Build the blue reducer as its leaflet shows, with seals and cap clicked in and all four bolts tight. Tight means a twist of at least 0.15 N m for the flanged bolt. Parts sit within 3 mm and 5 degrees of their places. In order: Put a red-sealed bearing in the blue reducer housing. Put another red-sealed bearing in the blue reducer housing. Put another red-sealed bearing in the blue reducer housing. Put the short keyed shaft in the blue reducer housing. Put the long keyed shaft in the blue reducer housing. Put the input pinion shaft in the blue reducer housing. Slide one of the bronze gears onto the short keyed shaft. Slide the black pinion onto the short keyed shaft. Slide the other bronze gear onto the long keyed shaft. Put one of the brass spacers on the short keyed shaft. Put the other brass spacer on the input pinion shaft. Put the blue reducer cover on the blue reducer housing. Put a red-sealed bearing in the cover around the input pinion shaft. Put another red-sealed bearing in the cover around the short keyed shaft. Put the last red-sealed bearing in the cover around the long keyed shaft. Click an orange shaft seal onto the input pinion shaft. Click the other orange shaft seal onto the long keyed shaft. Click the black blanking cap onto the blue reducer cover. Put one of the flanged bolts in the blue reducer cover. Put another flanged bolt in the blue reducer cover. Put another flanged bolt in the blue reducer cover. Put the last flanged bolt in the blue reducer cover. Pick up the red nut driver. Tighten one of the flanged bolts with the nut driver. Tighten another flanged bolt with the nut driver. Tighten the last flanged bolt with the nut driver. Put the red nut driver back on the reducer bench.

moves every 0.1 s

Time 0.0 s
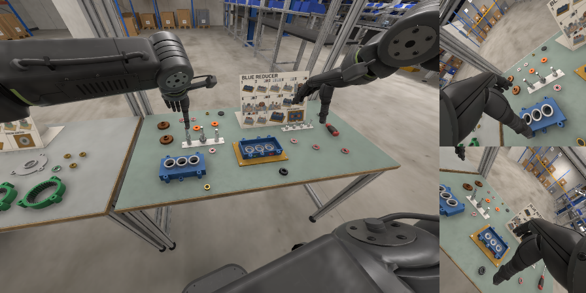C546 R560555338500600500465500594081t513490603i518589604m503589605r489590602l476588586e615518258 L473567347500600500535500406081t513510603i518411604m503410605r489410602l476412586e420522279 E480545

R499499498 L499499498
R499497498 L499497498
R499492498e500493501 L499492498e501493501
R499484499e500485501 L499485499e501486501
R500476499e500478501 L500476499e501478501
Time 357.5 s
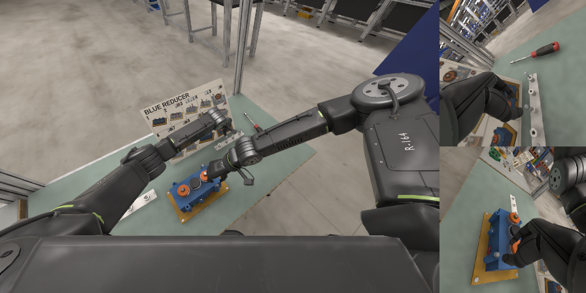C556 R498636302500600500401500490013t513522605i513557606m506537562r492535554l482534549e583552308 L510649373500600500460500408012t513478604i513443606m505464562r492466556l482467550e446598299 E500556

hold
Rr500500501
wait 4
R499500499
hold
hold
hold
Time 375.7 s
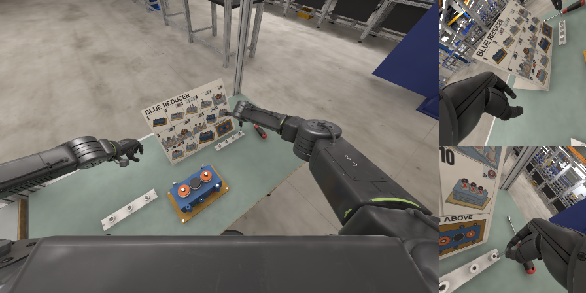C556 R531649388500600500540500592000t512530605i513547606m506537553r492535548l482535544e565581308 L420629325500600500483500401010t513476605i513444606m505463562r491466555l482467550e373559246 E500556

R501491499i502483493r499501499l500500499
hold
Rt500518493
hold
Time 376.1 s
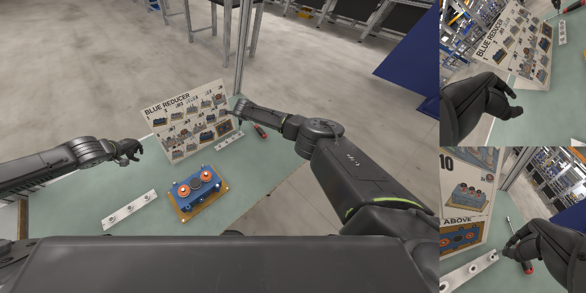C556 R531648388500600500540500591000t516530605i517547607m506537553r491536547l482535543e566580308 L420629325500600500483500401010t513476605i513444606m505463562r491466555l482467550e373559246 E500556

Ri500481492
R500495495500498499500
R497486489500493499500
R493480477500487500500t503518493i503482493
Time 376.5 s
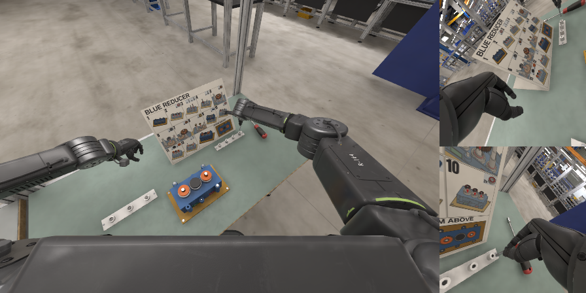C556 R530646386501600500537500593000t515530605i513547606m506537553r491536547l482535543e567579308 L420629325500600500483500401010t513476605i513444606m505463562r491466555l482467550e373559246 E500556

R488479462500481500500
R484482450499477501500
R481487442499475500500i499480491e538493489
R479491439499474500500e533494489
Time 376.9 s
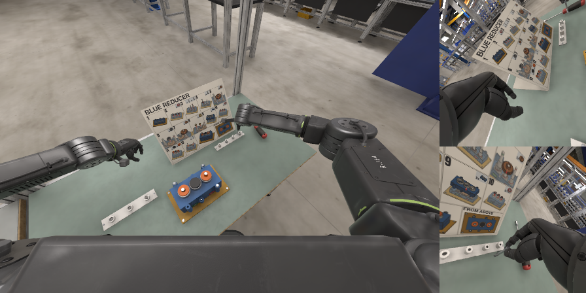C556 R524640371501600501512499599000t513531605i515548607m506537553r491536547l482535543e580577305 L420629325500600500483500401010t513476605i513444606m505463562r491466555l482467550e372559246 E500556

R478494439499474500500e528495489
R478495439499474501500t504518493i503482493e524496490
R479495439499474501500
R479495438499474501500t500518493
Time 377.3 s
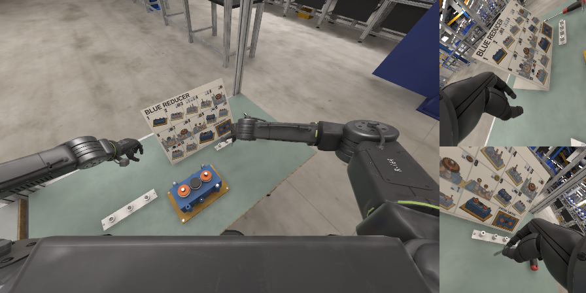C556 R517639352500600501483499599000t517531605i516548607m506537553r491536547l482535543e589575302 L420629325500600500483500401010t513476605i513444606m505463562r491466555l482467550e373559246 E500556

R479495438498474500500i501481492
R479494438499474500500e510497495
R478494439499474500500
R477494440499474500500
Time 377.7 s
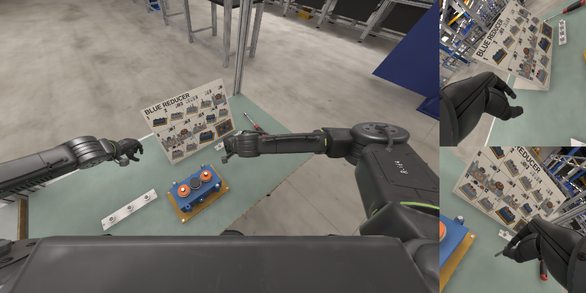C556 R510637335501600501459499591000t516531605i514548606m506537553r491536547l482535543e593575300 L420629325500600500483500401010t513476605i513444606m505463562r491466555l482467550e373559246 E500556

R476494440499474500500
R473494441499473500500e493500504
R471493442499473500500e487499508
R468493444499473500500e481499511
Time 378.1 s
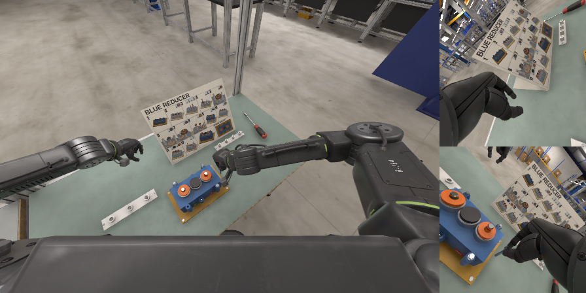C556 R500635314501600501432500573000t516531605i513547606m506537553r491536547l482535543e591575301 L420629325500600500483500401010t513476605i513444606m505463562r491466555l482467550e373559246 E500556

R465492447499474500500t499517494e474500514
R462491450499474500500e467499516
R459490452499474500500
R456490454499474500500
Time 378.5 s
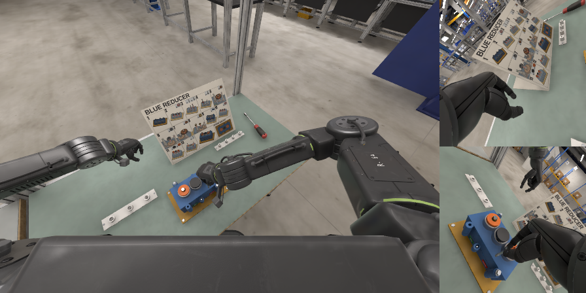C556 R488632298501600500413501550000t515530605i513547606m506537553r491536547l482535543e581575306 L420629325500600500483500401010t513476605i513444606m505463562r491466555l482467550e373559246 E500556

R454491457499474501500
R456495460499475501500
R461502465499478501500
R471508473500482500500e464501505
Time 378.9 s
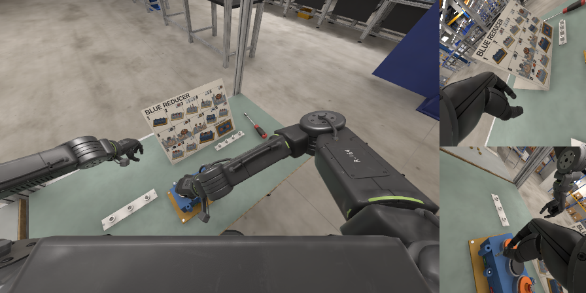C556 R474632285501600500403501525000t515530605i513547606m506537553r491536547l482535543e566576310 L421630325500600500483500401010t513476605i513444606m505463562r491466555l482467550e373559246 E500556

R482512482500487501500e477502502
R492511491500492501500
R498508496
hold
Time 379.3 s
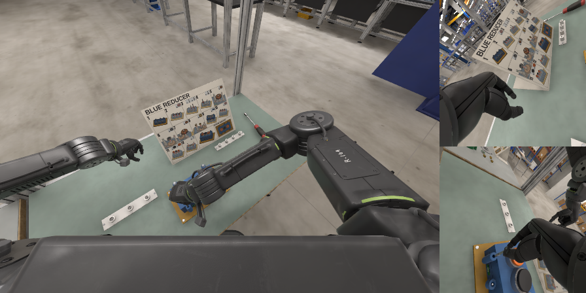C556 R470635282500600500401500516000t515530605i513547606m506537553r491536547l482535543e560576310 L421630325500600500483500401010t513476605i513444606m505463562r491466555l482467550e373560247 E500556

hold
hold
hold
R501504499500500503500
R503508499501500506500
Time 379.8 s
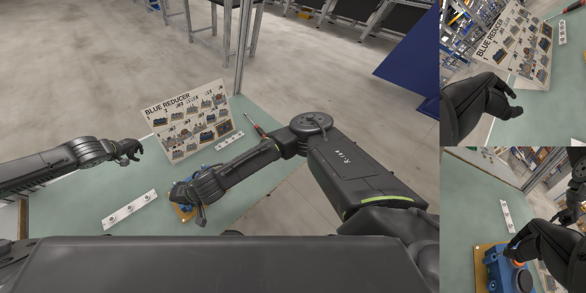C556 R470636282499600500401499516000t515530605i513547606m506537553r491536547l482535543e561577310 L421630325500600500483500401010t513476605i513444606m505463562r491466555l482467550e373559246 E500556

R503510499t499518493
R503508499
R501505499
R501505499500500501500
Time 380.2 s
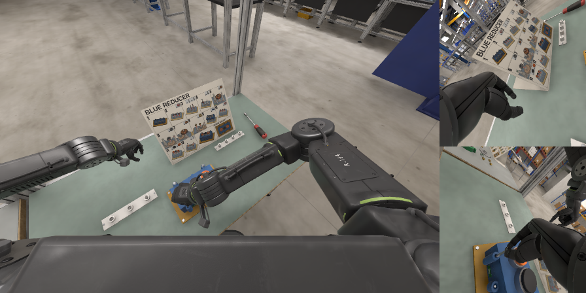C556 R470639282495600501401495516000t511531605i514547606m506537553r491536547l482535543e563581308 L421629325500600500483500401010t513476605i513444606m505463562r491466555l482467550e373559246 E500556

R501504499
R501504499t504517494
hold
hold
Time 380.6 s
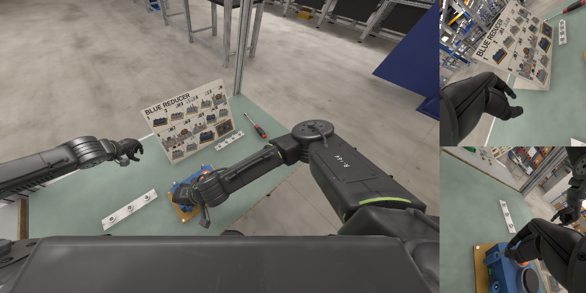C556 R470640282495600500401495516000t512531605i514547606m506537553r491536547l482535543e563582308 L421630325500600500483500401010t513476605i513444606m505463562r491466555l482467550e373559246 E500556

R501500499
hold
hold
R501506499
R501513499
